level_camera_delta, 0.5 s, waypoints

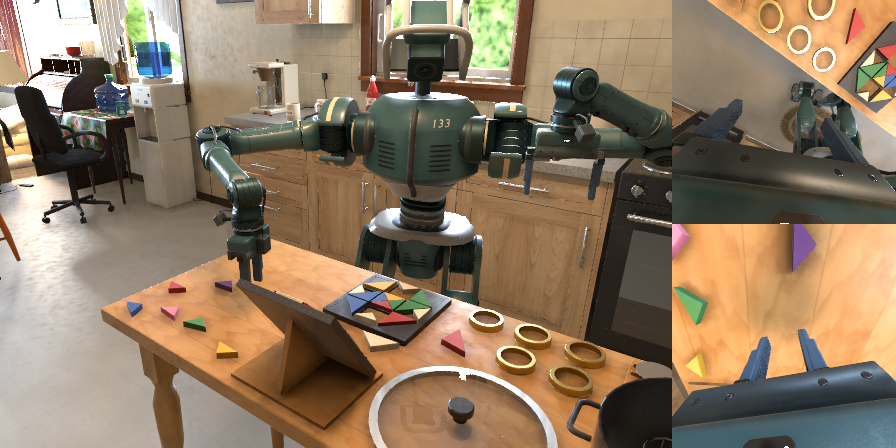R -193 530 1016, 0 100 0, 34 0 94, 40. L 447 308 973, 0 100 0, -95 0 31, 110. Base. Camera 590, 0 36 93, 100 1 0

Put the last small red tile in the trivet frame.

R310506557500534501500
